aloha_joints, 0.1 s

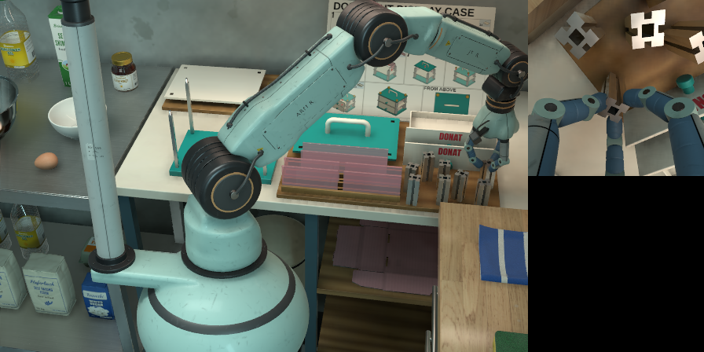R joints 56 47 69 7 60 -87, 334 -522 80, 0 0 -100, 89 45 0, 20, tips 0 -16 144, 17 7 145, -17 8 145. Torso joints 280. Base. Camera -1046 -285 1088, 77 16 -61, 17 -98 -3
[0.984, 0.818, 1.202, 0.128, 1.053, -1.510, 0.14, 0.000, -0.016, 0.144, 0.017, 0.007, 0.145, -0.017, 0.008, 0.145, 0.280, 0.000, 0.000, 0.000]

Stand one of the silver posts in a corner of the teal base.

[0.987, 0.800, 1.195, 0.126, 1.076, -1.509, 0.03, 0.000, -0.004, 0.138, -0.005, -0.003, 0.132, 0.006, -0.004, 0.132, 0.280, 0.000, 0.000, 0.000]
